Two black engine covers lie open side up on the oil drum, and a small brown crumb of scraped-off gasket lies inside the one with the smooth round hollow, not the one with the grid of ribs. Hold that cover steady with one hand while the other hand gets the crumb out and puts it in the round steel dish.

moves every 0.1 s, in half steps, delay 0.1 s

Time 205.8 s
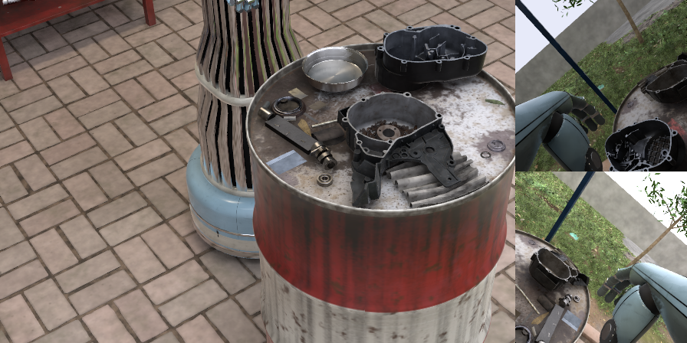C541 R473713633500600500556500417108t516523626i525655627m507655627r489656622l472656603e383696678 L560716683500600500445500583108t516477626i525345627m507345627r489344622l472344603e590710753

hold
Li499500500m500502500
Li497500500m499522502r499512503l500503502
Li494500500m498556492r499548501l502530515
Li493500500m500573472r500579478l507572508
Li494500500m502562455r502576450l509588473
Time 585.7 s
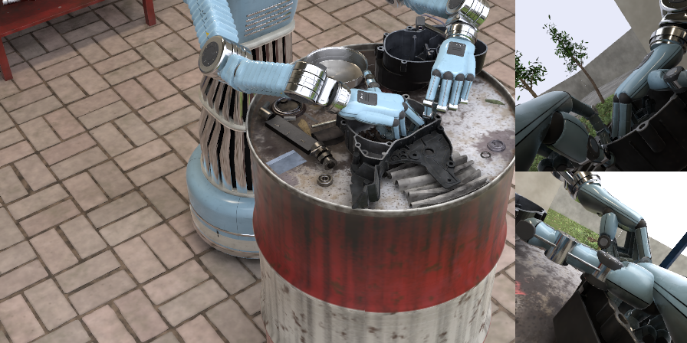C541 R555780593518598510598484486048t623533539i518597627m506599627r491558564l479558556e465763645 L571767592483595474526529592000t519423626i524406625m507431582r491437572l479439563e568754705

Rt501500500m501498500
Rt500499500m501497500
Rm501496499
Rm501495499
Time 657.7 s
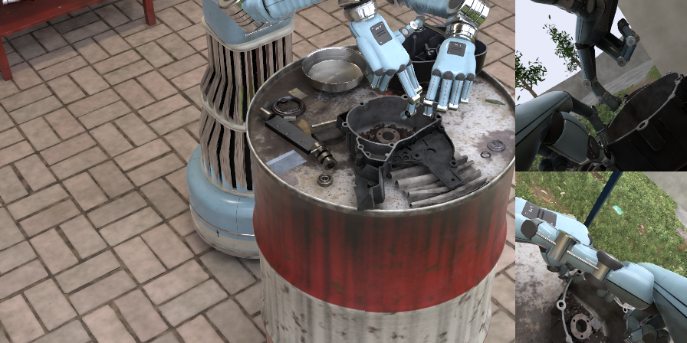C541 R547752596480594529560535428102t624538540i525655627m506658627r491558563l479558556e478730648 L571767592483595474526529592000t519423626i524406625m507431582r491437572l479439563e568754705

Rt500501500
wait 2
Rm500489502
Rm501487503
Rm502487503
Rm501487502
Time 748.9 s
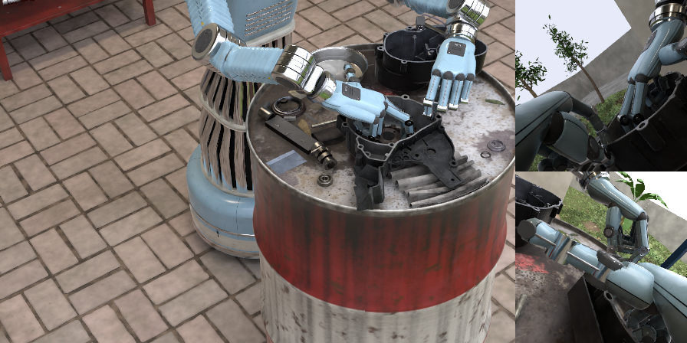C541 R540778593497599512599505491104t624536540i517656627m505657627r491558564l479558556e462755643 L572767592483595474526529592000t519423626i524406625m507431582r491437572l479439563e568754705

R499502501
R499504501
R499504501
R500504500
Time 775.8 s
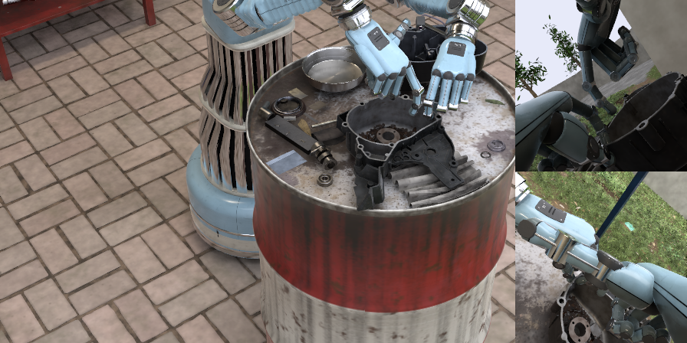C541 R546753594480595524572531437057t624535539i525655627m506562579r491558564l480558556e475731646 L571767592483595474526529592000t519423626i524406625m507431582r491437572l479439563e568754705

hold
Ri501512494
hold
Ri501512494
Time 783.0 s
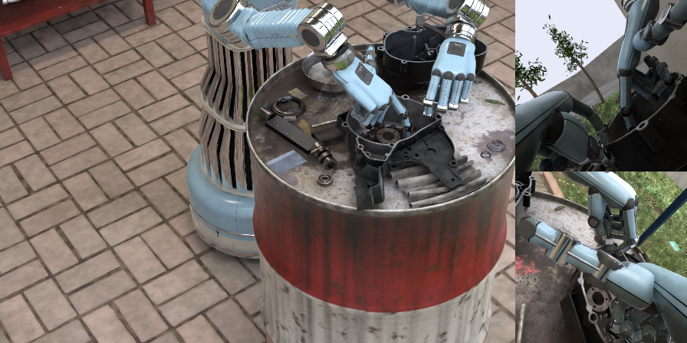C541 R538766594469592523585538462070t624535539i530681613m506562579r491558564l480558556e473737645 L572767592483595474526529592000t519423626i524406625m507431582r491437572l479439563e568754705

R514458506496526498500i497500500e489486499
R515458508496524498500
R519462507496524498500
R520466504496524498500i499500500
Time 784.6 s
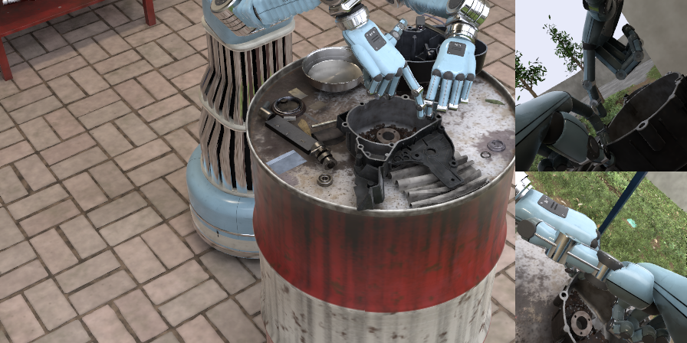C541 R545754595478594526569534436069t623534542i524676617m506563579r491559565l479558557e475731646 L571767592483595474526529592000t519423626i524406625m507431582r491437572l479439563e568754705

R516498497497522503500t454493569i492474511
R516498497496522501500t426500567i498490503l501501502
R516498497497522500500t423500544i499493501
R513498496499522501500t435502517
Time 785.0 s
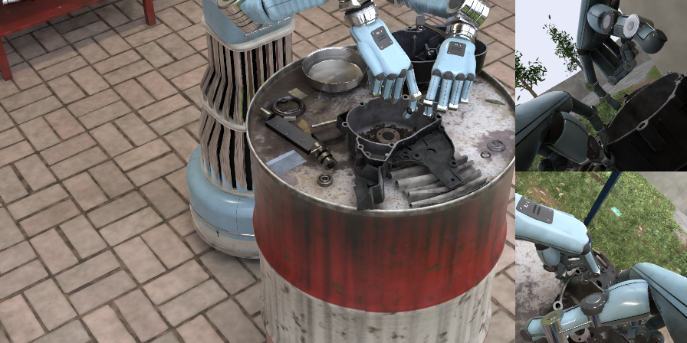C541 R548754594482594528557533425064t553528623i516648628m507569582r491563572l479560563e479730648 L571767592483595474526529592000t519423626i524406625m507431582r491437572l479439563e568754705

R513498496497520503500t463501503i500495500
R509496498497516503500t483499499i500495500
R506498500t495501501
Rt499503502i500495500
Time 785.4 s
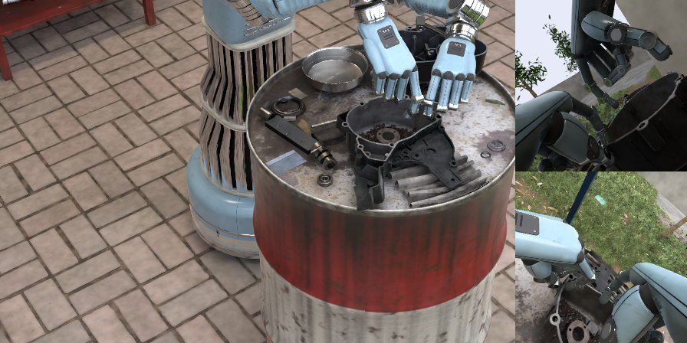C541 R550753593483594529548533419061t516528627i516642628m507569582r491563572l480560563e483728650 L572767592483595474526529592000t519423626i524406625m507431582r491437572l479439563e568754705

R500500500499500499500t500503502i500495500
Rt500506500i500495500
Rt500506498i500495500
Ri500495500
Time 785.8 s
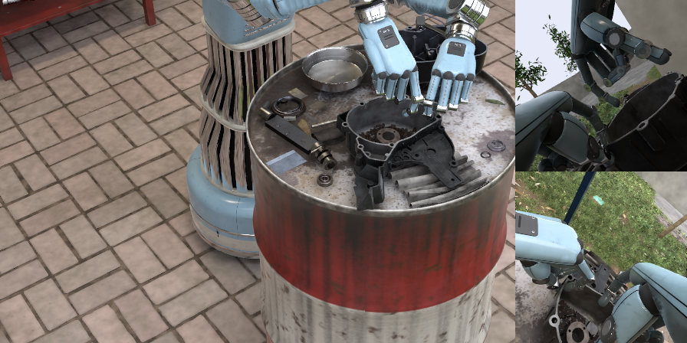C541 R550754593484595528548532418053t516533628i516636627m507569582r491563572l480560563e483728650 L571767592483595474526529592000t519423626i524406625m507431582r491437572l479439563e568754705

Rt500504499i500495500
Ri500495500
Rt500505501i500495500
Ri500495500
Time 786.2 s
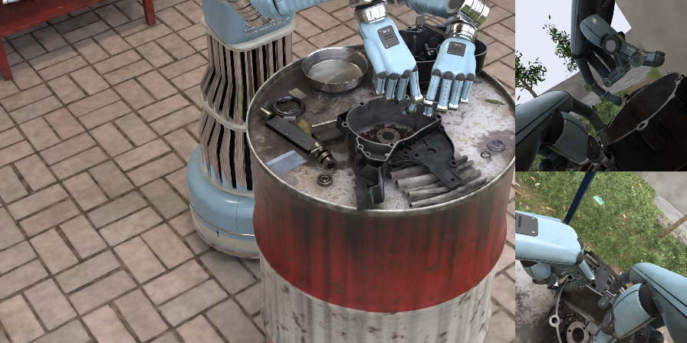C541 R550754593484595528548532418044t516539627i516629627m507569582r491563572l480560563e483728650 L571767592483595474526529592000t519423626i524406625m507431582r491437572l479439563e568754705

Rt508489499m498504507r499498494l501499495
Rt508489499
Rt508489499i500499500m498504507l501498495
Rt508489498m500505507r500497495l501498497
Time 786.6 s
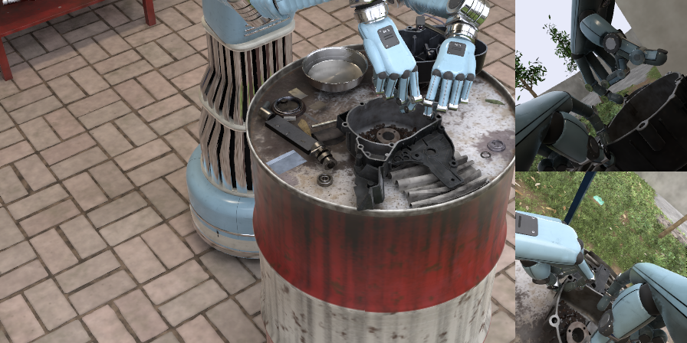C541 R550754593484595528548532418054t524529627i516626627m505573589r491561567l479559558e483728650 L571767592483595474526529592000t519423626i524406625m507431582r491437572l479439563e568754705

Rt508489497m500505507
Rt508488496m500505507
Rt508488495m500506507
Rt508491496m501506507
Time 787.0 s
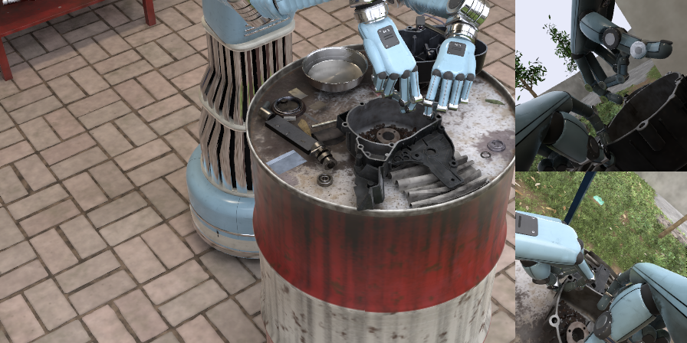C541 R550754593484595528548532418070t534516623i517628627m504577597r491558564l479558556e483728650 L571767592483595474526529592000t519423626i524406625m507431582r491437572l479439563e568754705

Rt508494497m501506507
Rt509498498m501507507
Rt509500498m500507506
Rt509501499m500506506
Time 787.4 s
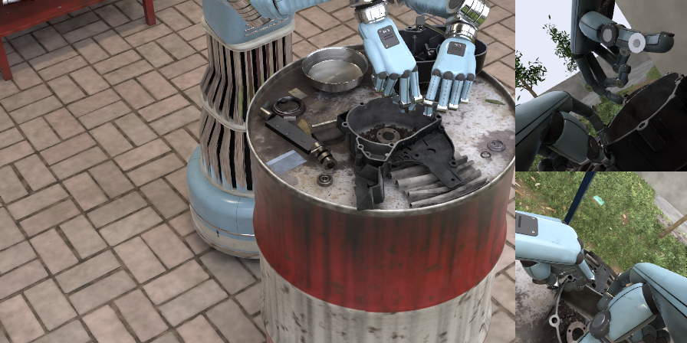C541 R550754593484595528548532418078t545511620i516626627m506584605r491558563l479558556e483728650 L571767592483595474526529592000t519423626i524406625m507431582r491437572l479439563e568754705

Rt509501499m499504505
Rt509501498m500503504
Rt509502498m500502504
Rt509501497m500502504
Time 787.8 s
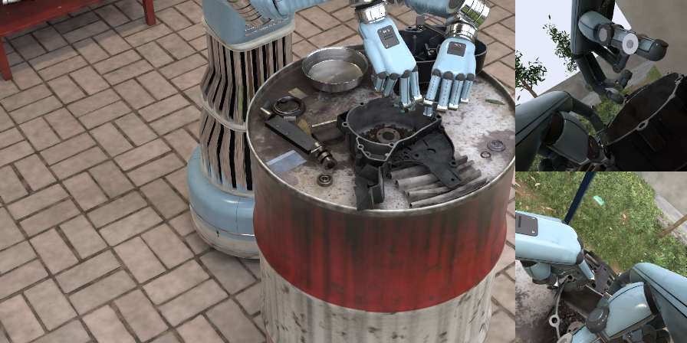C541 R550754593484595528548532418076t556515619i517626627m505589611r491558563l479558556e483728650 L571767592483595474526529592000t519423626i524406625m507431582r491437572l479439563e568754705

Rt509501497m501501504
Rt508500496m501501504
Rt508499495m501502504
Rt508499495m500502504
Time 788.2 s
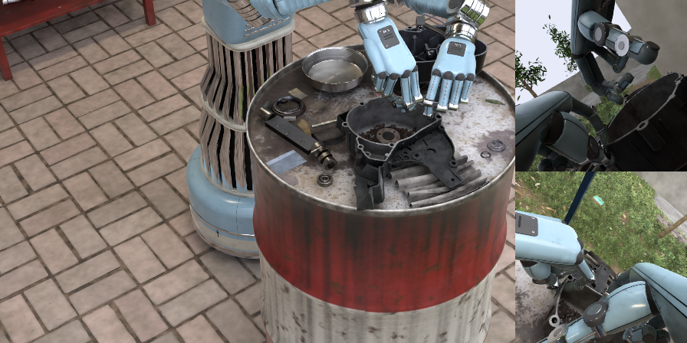C541 R550754593484595528548532418076t567516615i518626628m506591616r491558563l479558556e483728650 L571767592483595474526529592000t519423626i524406625m507431582r491437572l479439563e568754705

Rt508499495m500502504
Rt508498495m500502504
Rt507498494m501502504
Rt508499494m501503504
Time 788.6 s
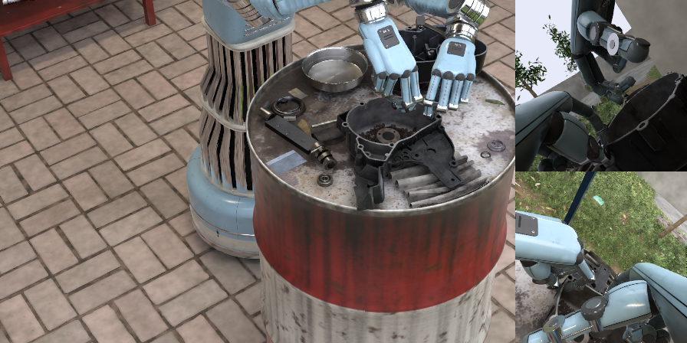C541 R550754593484595528548532418077t578517608i518626628m506594622r491558563l479558556e483728650 L571767592483595474526529592000t519423626i524406625m507431582r491437572l479439563e568754705

Rt507499494m501503504
Rt507501495m501503504
Rt507501495
Rt507501494
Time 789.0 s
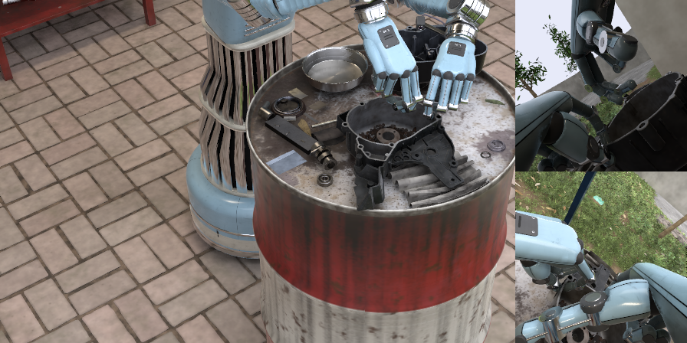C541 R550754593484595528548532418077t586518602i518626628m506596626r491558563l479558556e483728650 L571767592483595474526529592000t519423626i524406625m507431582r491437572l479439563e568754705

Rt507501494
Rt506500493
Rt506501494
Rt506501493
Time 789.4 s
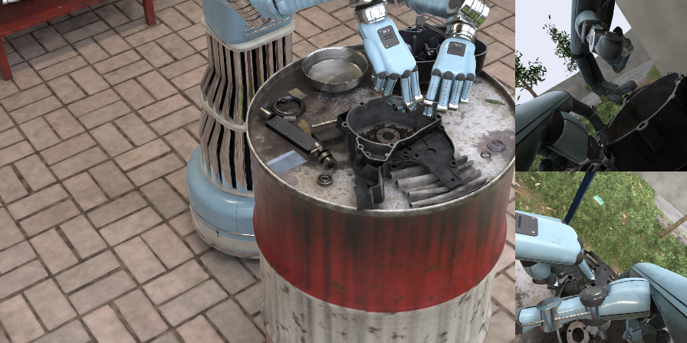C541 R550754593484595528548532418076t595519595i518627628m506596627r491558563l479558556e483728650 L571767592483595474526529592000t519423626i524406625m507431582r491437572l479439563e568754705

Rt506500493
Rt506500493
Rt505500493
Rt505501493
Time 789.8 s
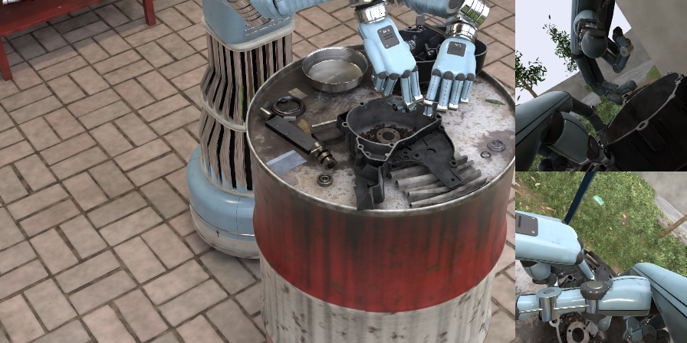C541 R550754593484595528548532418074t603521587i518627628m506596627r491558563l479558556e483728650 L571767592483595474526529592000t519423626i524406625m507431582r491437572l479439563e568754705

Rt505501493
Rt505502493
Rt505501492
Rt505501492
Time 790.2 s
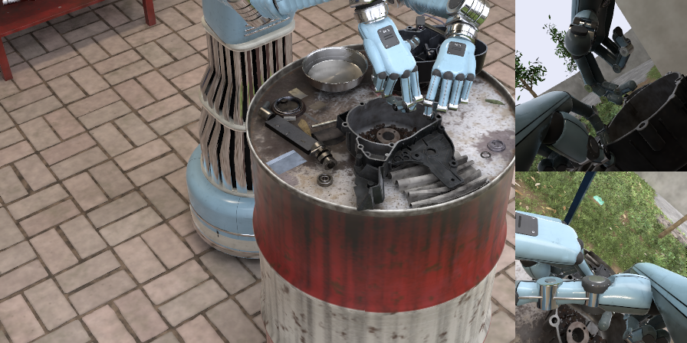C541 R550754593484595528548532418073t609522577i518627628m506596627r491558563l479558556e483728650 L571767592483595474526529592000t519423626i524406625m507431582r491437572l479439563e568754705

Rt504502492
Rt504502492
Rt504501492
Rt504501492
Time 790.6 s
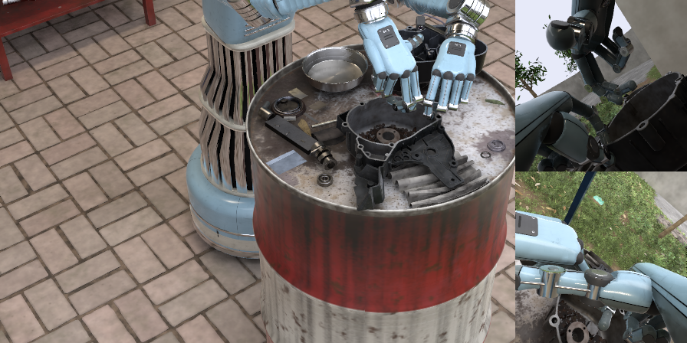C541 R550754593484595528548532418070t614525567i518627628m506596627r491558563l479558556e483728650 L571767592483595474526529592000t519423626i524406625m507431582r491437572l479439563e568754705

Rt503500491
Rt503500491
Rt503501491
Rt503503492
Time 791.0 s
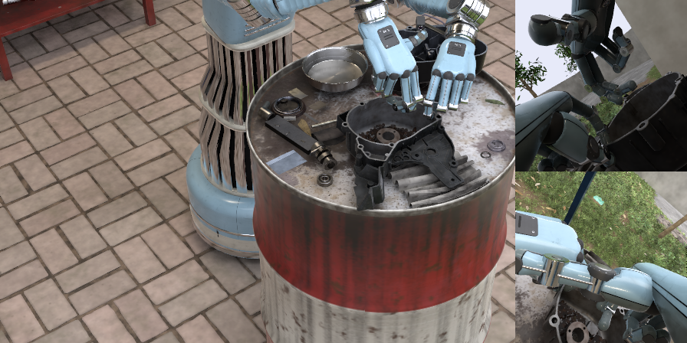C541 R550754593484595528548532418067t619528557i518627628m506596627r491558563l479558556e483728650 L571767592483595474526529592000t519423626i524406625m507431582r491437572l479439563e568754705

Rt502502492
Rt502502491
Rt502503492
Rt502502491
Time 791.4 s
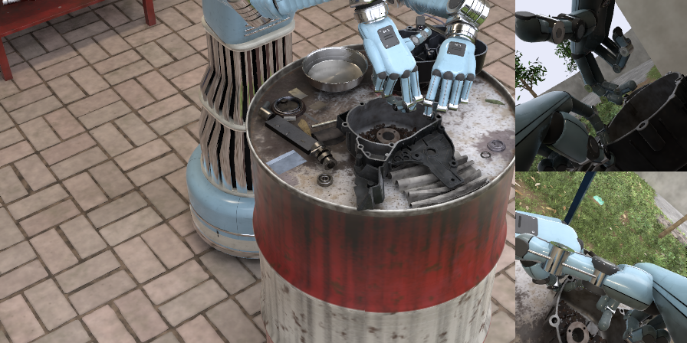C541 R550754593484595528548532418064t622531547i518627628m506596627r491558563l479558556e483728650 L571767592483595474526529592000t519423626i524406625m507431582r491437572l479439563e568754705

Rt501502492
Ri505511499m499489495
Ri505513499
Rt500499499i505513499m500490495
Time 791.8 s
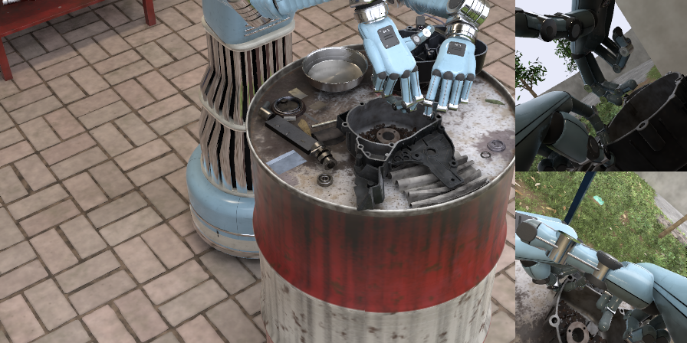C541 R550754593484595528548532418062t623533539i522635627m505588623r491558563l479558556e483728650 L571767592483595474526529592000t519423626i524406625m507431582r491437572l479439563e568754705

Rt500498499i503512497m500490494
Ri502513497m500491494
Rt500499500i501512496m500491493
Ri501512496m500491493
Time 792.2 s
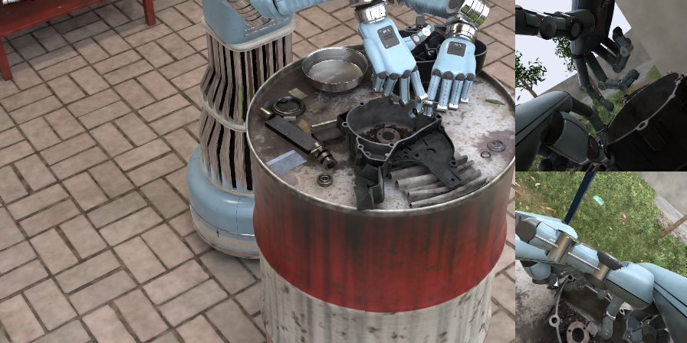C541 R550754593484595528548532418066t623531538i525650624m505577616r491558563l479558556e483728650 L571767592483595474526529592000t519423626i524406625m507431582r491437572l479439563e568754705

Rt500501501i501511496m500492493
Ri501509497m500492492
Ri500507498m500493492
Ri500505499m500493492
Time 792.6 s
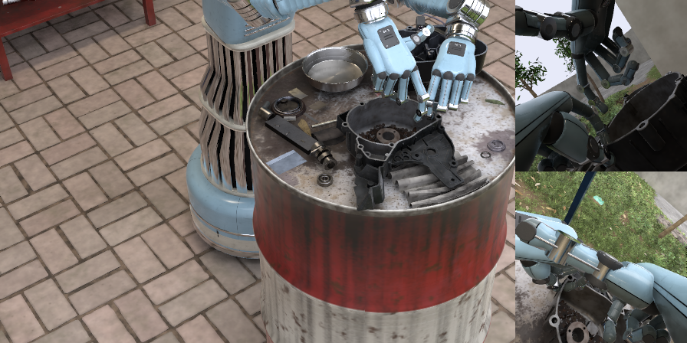C541 R550754593484595528548532418066t623532539i526662620m505567606r491558563l479558556e483728650 L571767592483595474526529592000t519423626i524406625m507431582r491437572l479439563e568754705

Ri500505499m500494492
Ri500505499m500494492
R499498501500498500500t500499500i500505499m500495491
R493498504503492500500i500505498m500496492
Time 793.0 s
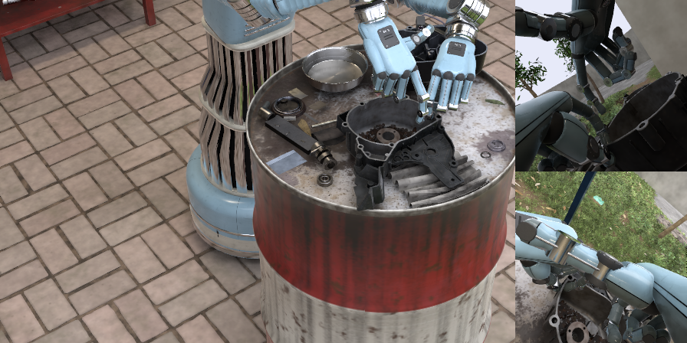C541 R550753593484595528548532419066t623532539i526669619m505560596r491558563l479558556e483728650 L572767592483595474526529592000t519423626i524406625m507431582r491437572l479439563e568754705

R487500504503484500500t500500499i500505498m500498494
R483500502503480500500t501501500i501505498m500500495
R483500502504480499500m500501496
R483500502504480499500i501504498m500501496
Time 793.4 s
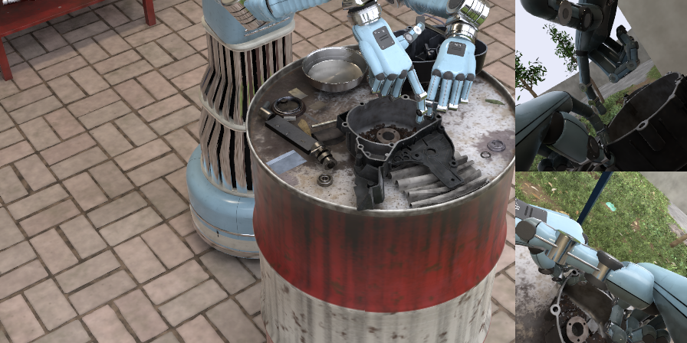C541 R547754593480594528559534427062t624538540i526675616m505558588r491558563l479558556e479729648 L572767592483595474526529592000t519423626i524406625m507431582r491437572l479439563e568754705

R484500503504482499500t499496499i500504498m500501496
R486498505503484500500t499496499m500501496
R489498502501488499500i500503499m500501496
R493500501501494499500t500501501i500503499m500502496
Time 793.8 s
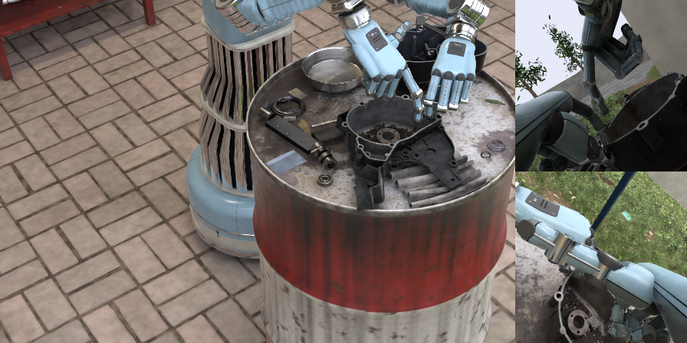C541 R544754594478594527568535436067t623537540i526680614m505560583r491558563l479558556e476730647 L571767592483595474526529592000t519423626i524406625m507431582r491437572l479439563e568754705

Rt500502500m500502496
Rm500502496
hold
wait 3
R494514500501490501500
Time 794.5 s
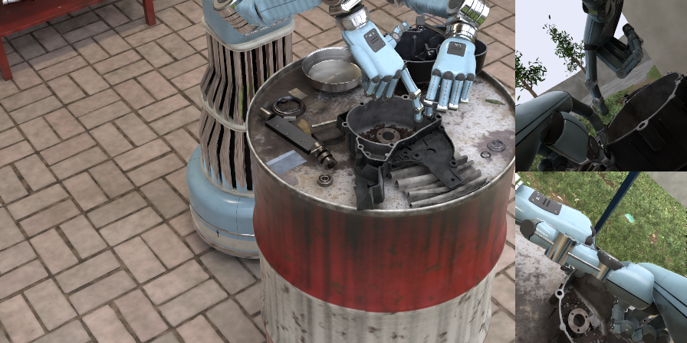C541 R543754594478593528568535436067t623538540i527682613m505562578r491558563l479558556e476730647 L571767592483595474526529592000t519423626i524406625m507431582r491437572l479439563e568754705

R487532498504480502500
R483542496506478500500
R483546496506478500500
R486548496504480502500
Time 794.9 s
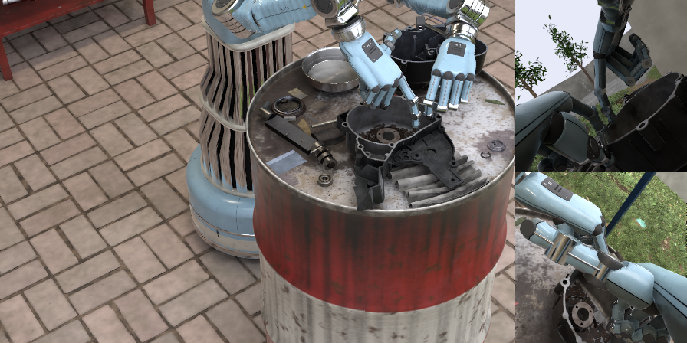C541 R541761593473592527576538447067t623538540i527682613m505562578r491558563l479558556e474735645 L571767592483595474526529592000t519423626i524406625m507431582r491437572l479439563e568754705

R489548497503484503500
R492540500501490501500
R496534501503494500500
R497526503
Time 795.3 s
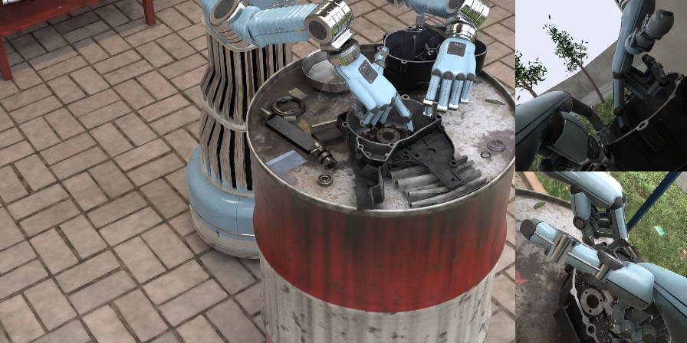C541 R538771592469591526581540457067t623538540i527682613m505562578r491558563l479558556e473740645 L571767592483595474526529592000t519423626i524406625m507431582r491437572l479439563e568754705

R498520504500500500500
hold
hold
hold
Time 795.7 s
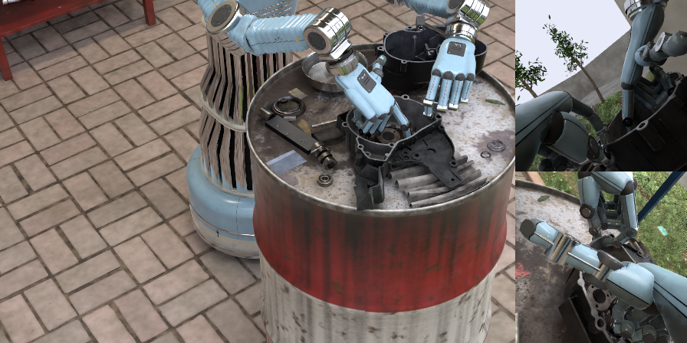C541 R538774593469591526581540457067t623538540i527682613m505562578r491558563l479558556e471742644 L571767592483595474526529592000t519423626i524406625m507431582r491437572l479439563e568754705

hold
R501502501
hold
R499502501
R499502501
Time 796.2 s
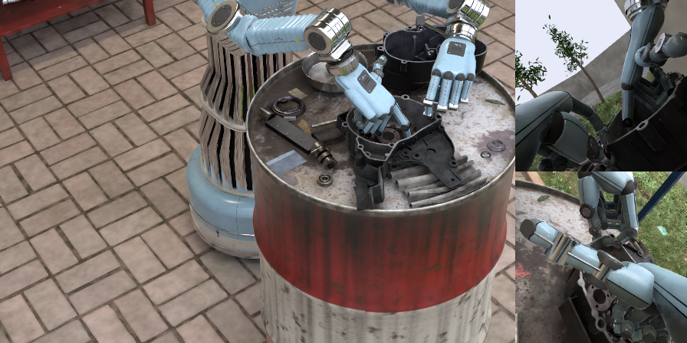C541 R538774593469591526581540457067t623538540i527682613m505562578r491558563l479558556e471742644 L572767592483595474526529592000t519423626i524406625m507431582r491437572l479439563e568754705

hold
hold
hold
R497500503
R496500504
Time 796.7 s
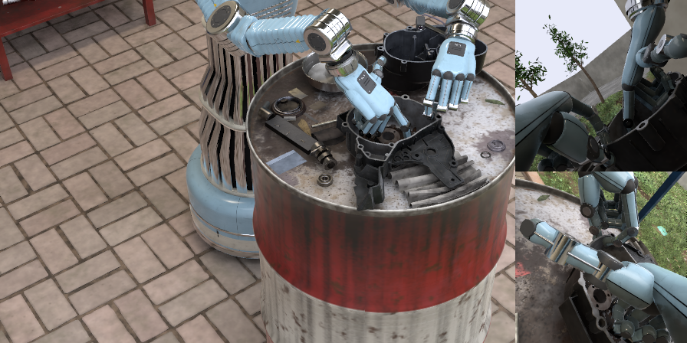C541 R538775593469591526581540457067t623538540i527682613m505562578r491558563l479558556e471743644 L572767592483595474526529592000t519423626i524406625m507431582r491437572l479439563e568754705

R496500504
R497500506i501498500
R497500506
R496500504
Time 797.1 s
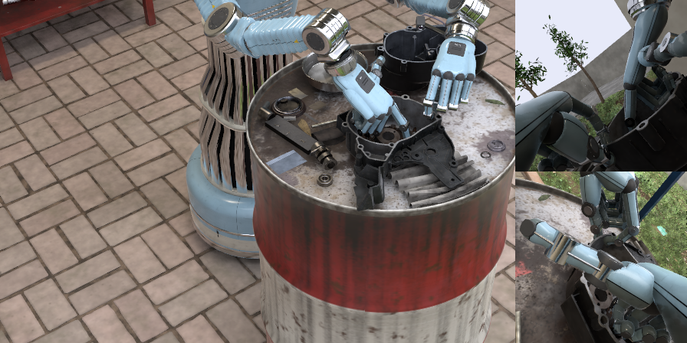C541 R537775594469592526581539456067t623538540i527682612m505562578r491558563l479558556e469744643 L571767592483595474526529592000t519423626i524406625m507431582r491437572l479439563e568754705

R496500504i501498502
Ri500498503e493494498
R498500504i499497504
R497500506i498497504
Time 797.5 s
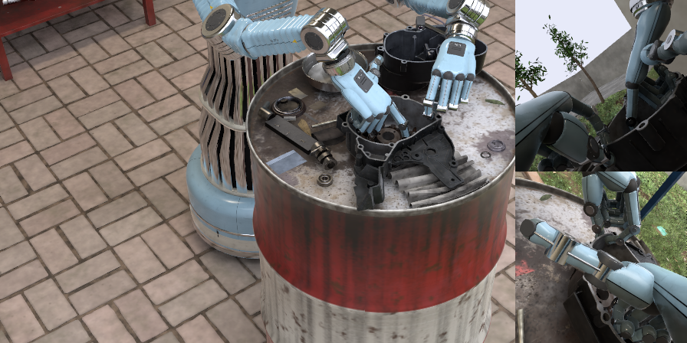C541 R537775594469592526581539456067t623538540i528681613m505562578r491558563l479558556e467743643 L571767592483595474526529592000t519423626i524406625m507431582r491437572l479439563e568754705

R497502506i498498503
R496502504i498499502
Ri499499501
Ri500499499
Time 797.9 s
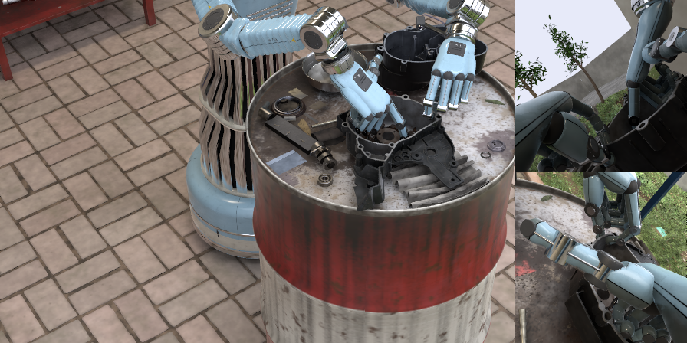C541 R536775595470592526581539456067t623538540i526682614m505562578r491558563l479558556e466744643 L571767592483595474526529592000t519423626i524406625m507431582r491437572l479439563e568754705

Ri502502496
Ri503503495m500500501
Ri503501497m501499501
Ri503499500
